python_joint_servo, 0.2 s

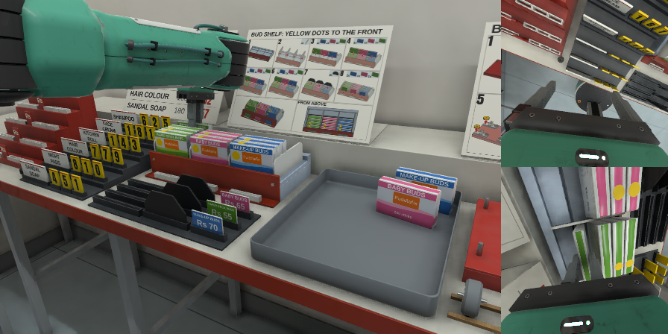R joints 80 16 -80 52 -93 97 -41, 732 -126 943, -19 6 -98, -95 22 20, 18. L joints 76 46 -57 107 87 -115 58, 557 250 1102, 0 0 -100, 0 -100 0, 110. Torso joints 658. Base. Camera -194 -627 1226, 87 32 -38, 33 -94 -5
right.servo_j([1.396, 0.273, -1.388, 0.914, -1.628, 1.695, -0.709])
right.gripper.move(0.018)
left.servo_j([1.331, 0.796, -0.997, 1.868, 1.517, -2.000, 1.012])
left.gripper.move(0.110)
torso.move(0.658)
base.move(0.000, 0.000, 0.000)

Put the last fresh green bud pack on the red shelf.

right.servo_j([1.394, 0.273, -1.388, 0.917, -1.629, 1.693, -0.708])
right.gripper.move(0.014)
